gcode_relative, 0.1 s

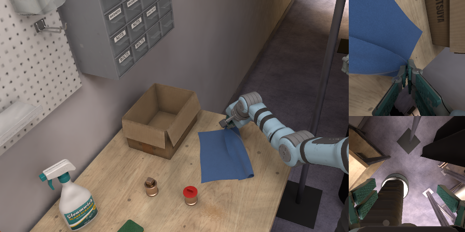R 553 -212 1126, 0 0 -100, 0 -100 0, 120. L 632 276 970, 55 7 -83, 79 26 55, 2. Camera -279 694 1855, 75 -17 -64, -30 -95 -10

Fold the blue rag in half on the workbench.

T1 G91 G1 X0.0 Y0.0 Z0.0 A0.0 B0.0 C0.0 S120.0
T2 G91 G1 X0.0 Y0.0 Z0.0 A0.0 B0.0 C0.0 S0.0
